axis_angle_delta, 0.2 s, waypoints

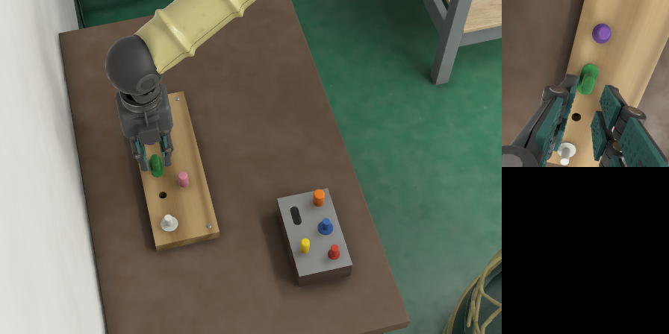R 916 8 907, 0 0 -100, -94 -35 0, 26. Camera 632 761 2097, 8 -53 -85, -99 -13 -2

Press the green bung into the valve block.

position: 0.0 0.0 -1.2
